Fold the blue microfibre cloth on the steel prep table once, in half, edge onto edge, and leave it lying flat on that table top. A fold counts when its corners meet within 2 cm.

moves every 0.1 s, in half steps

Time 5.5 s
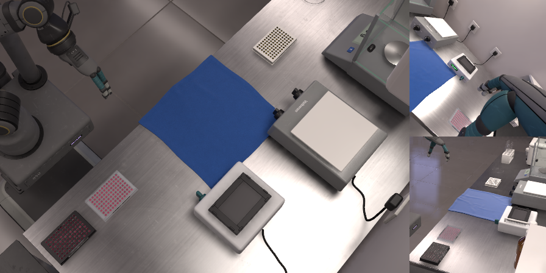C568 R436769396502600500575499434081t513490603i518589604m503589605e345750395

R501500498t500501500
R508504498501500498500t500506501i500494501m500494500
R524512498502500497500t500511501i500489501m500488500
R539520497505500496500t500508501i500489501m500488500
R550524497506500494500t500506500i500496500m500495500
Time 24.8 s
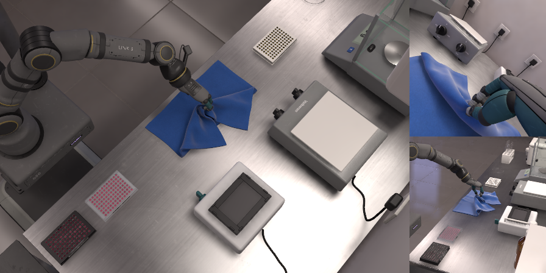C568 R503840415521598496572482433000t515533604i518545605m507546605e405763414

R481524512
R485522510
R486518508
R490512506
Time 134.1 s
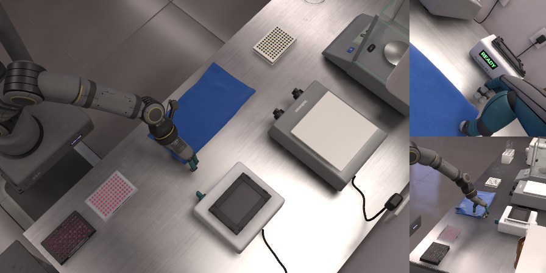C568 R489848376502600500575499434044t513511605i518567605m503568605e402757388

R499502497
R499504497
hold
R501504498
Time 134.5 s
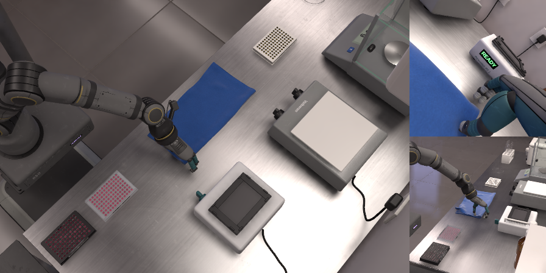C568 R489848376502600500575499434044t513511605i518567605m503568605e402757387

R501504498
R499498497
hold
Rt500501500
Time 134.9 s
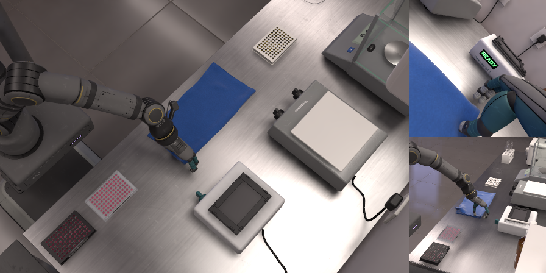C568 R489848376502600500575499434044t513511604i518567605m503568605e402757387

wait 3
R501498498
R501496498
R498496499
R498494499
hold
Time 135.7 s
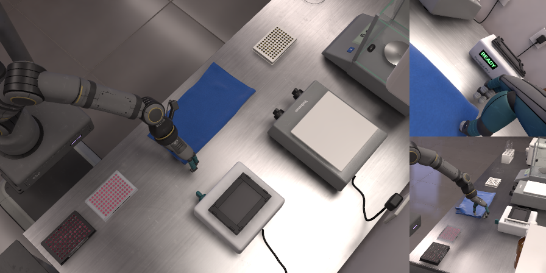C568 R489848376502600500575499434044t513511604i518567605m503568605e402757387

hold
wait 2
R503500495
R505500491
R508500491
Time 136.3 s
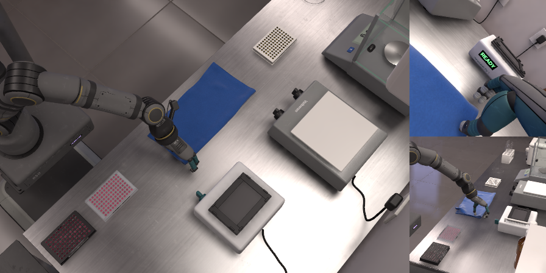C568 R489847375502600500575499434044t513511604i518567605m503568605e402757387

R508500491
R508500491
R508498491
R508498491
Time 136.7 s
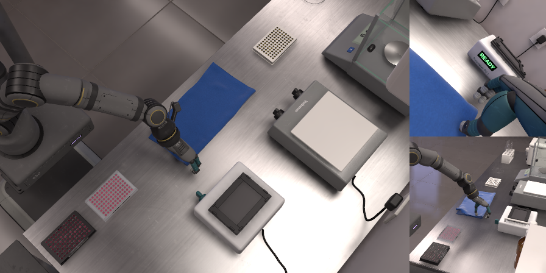C568 R491847374502600500575499434044t513511604i518567605m503568605e403758387

R508498491
R509500489
R509498489
R509500489
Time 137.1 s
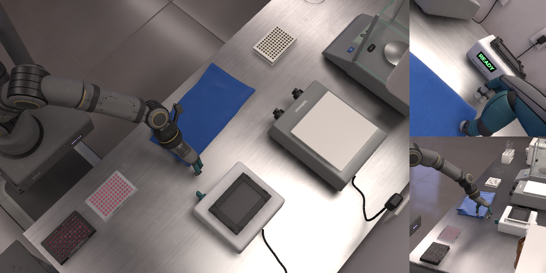C568 R492847373502600500575499434044t513511604i518567605m503568605e404759386

R508500491
hold
R503500495
hold
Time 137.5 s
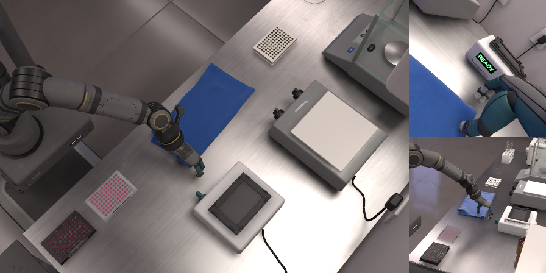C568 R493848372502600500575499434044t513511604i518567605m503568605e405760385

hold
hold
R497486501
R494474503
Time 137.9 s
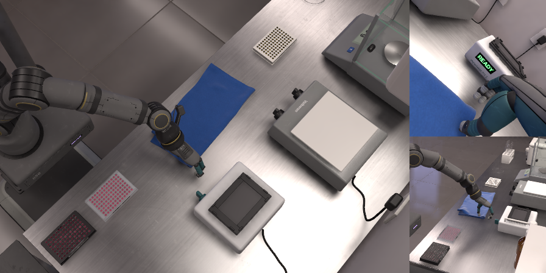C568 R493847372502600500575499434044t513511604i518567605m503568605e405760385

R487462506
R481460509499498502500
R472462516
R464470523
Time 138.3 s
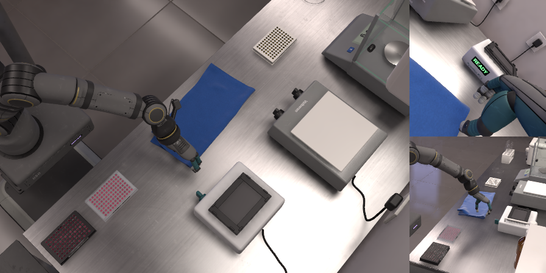C568 R490841374501600500575499434044t513511604i518567605m503568605e401757386

R452478530500498500500
R444486537
R438492543500496500500
R434498545
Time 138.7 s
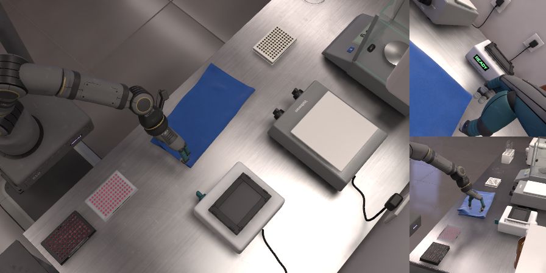C568 R482839380502600500576498435044t513511604i518567605m503568605e393752389

R433504547
R434508545502498501500
R439508541
R443508538500498500500
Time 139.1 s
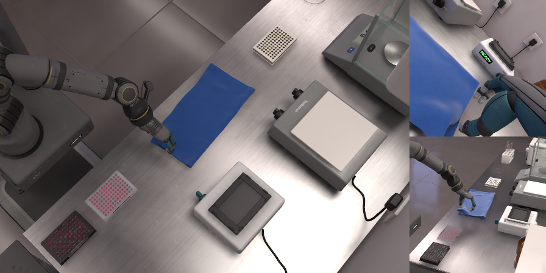C568 R473840386502600500577499436044t513511604i518567605m503568605e386749392

R449508535499498502500
R454508531499498502500
R460506525
R466504522502498501500
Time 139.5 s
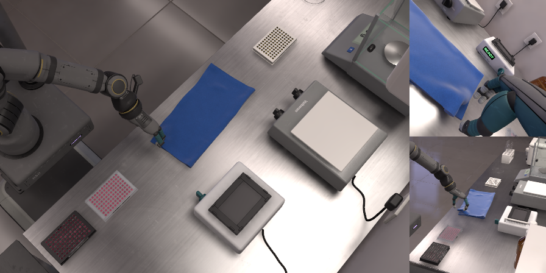C568 R464841392502600499578498437044t513511604i518567605m503568605e380748395

R478504515
hold
R495500501
hold
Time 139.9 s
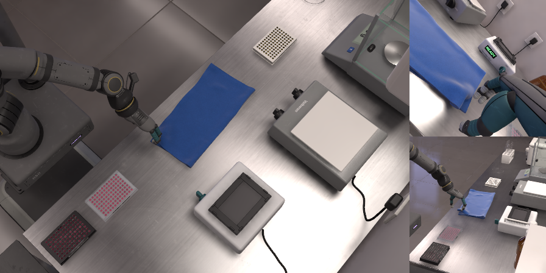C568 R462841393501600500578499438044t513511604i518567605m503568605e378747396

hold
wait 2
Rt500495501i500507500m500503500
Rt500481500i500519497m500514499
Rt500468492i500535489m500526495
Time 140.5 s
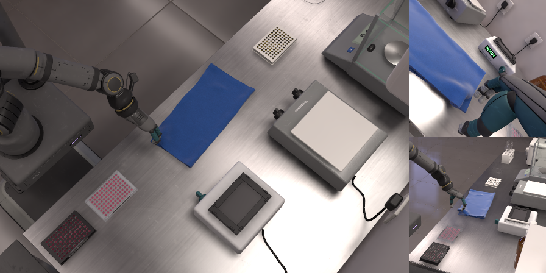C568 R462841393501600500578499438054t513506606i518574605m503571605e378747396

Rt500465486i500534486m500533490
Rt498476486m500530487
Rt498486489i500513492m500519490
Rm500511493
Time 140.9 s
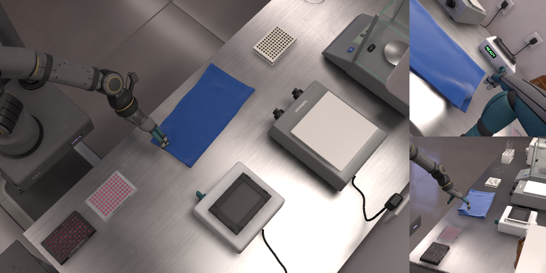C568 R462841393501600500578499438081t511472592i518607592m503606594e378747396

Ri500503498
R501500498t502501501i500496503m500497503
R510498506498500499500t502507507i500490508m500490508
R520496514t502511509i500487510m500488509
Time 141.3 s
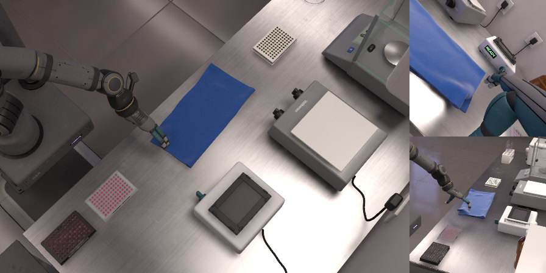C568 R462841393501600500578499437081t512470590i518608592m503609593e379747396

R529494522t501510508i500488508m500488508
R535494527499498497500t500507504m500495503
R541492533t500504502m500496503
R546492536498498496500t500502501i500498501m501500500
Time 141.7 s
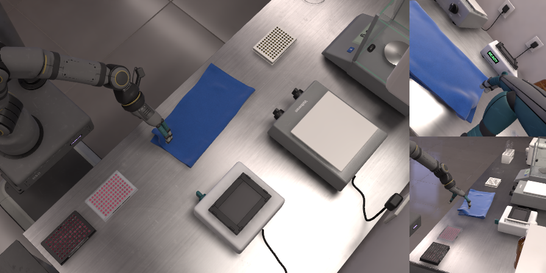C568 R468840398502600499578498438081t513481599i518595601m503597601e383748395

R549494538t500497498i500496502m500497501
R553496540498500496500i500500501m500499500
R554500543498500496500t500502501i500501500
R554502543499498495500t500505502i500498500m500499500
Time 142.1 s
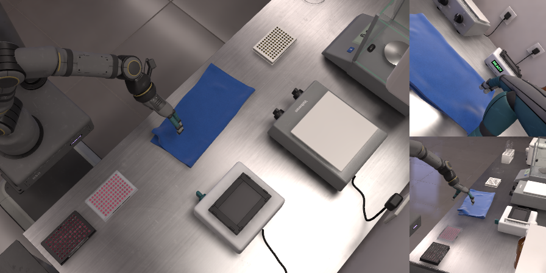C568 R476840404504600498578496438081t513480598i518595602m503595602e391751395

R553506540t500501500i500500499m500500501
R551508539498498496500t500501500i500501499m500501500
R549512535498498496500t500501500i500506497m500501500
R544514532t501501501
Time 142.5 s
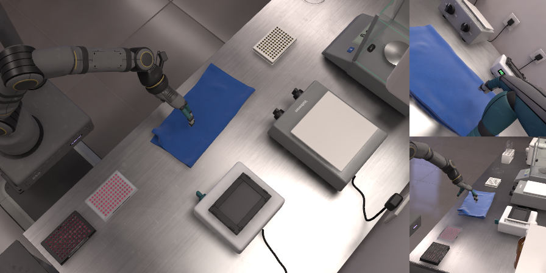C568 R484841411505600496579494439081t513483599i518591603m503595602e400755396

R538512527
R533510524499500497500t500500501
R521506515t499500500
R512504507499500497500
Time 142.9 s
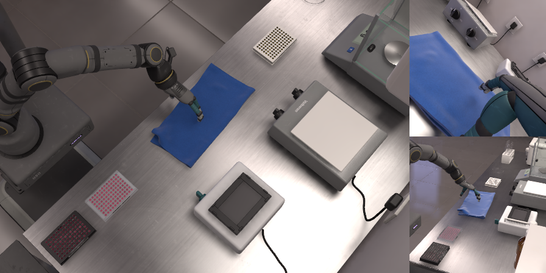C568 R489843415506600496579492439081t514483600i517593603m503596602e405759398

hold
hold
hold
R501500498
R501504498499500497500
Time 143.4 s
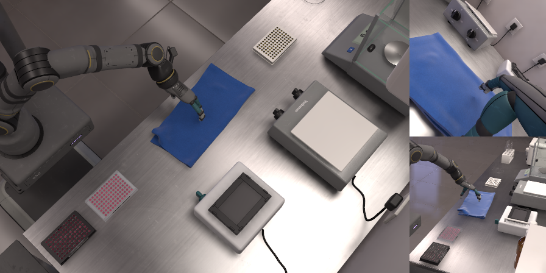C568 R490843415507600495579492439081t513484600i517593603m503596602e406760398

R501508498498500496500e500500512
R501514498
R501514498498498496500
R499514497498500496500
